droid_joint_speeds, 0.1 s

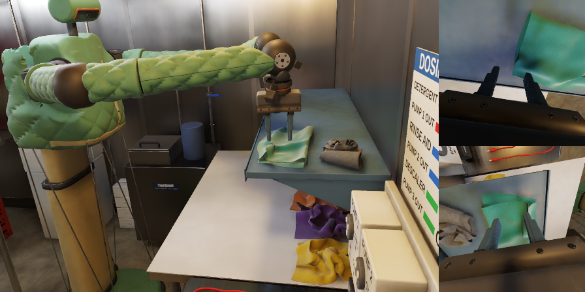R joints 98 43 -94 66 -83 92 -75, 978 -417 1328, -1 5 -100, -99 -15 0, 44. L joints 88 7 -76 68 76 -98 59, 936 -137 1334, 13 1 -99, 0 -100 -1, 48. Torso joints 913. Base. Camera 1104 -1337 1646, -29 89 -34, 96 28 -8

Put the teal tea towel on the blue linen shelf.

[0.02, -0.12, -0.04, -0.15, -0.11, 0.03, -0.29, 0.59, 0.02, -0.02, 0.02, -0.04, 0.00, 0.01, -0.02, 0.57, 0.000, 0.000, 0.000, 0.00]
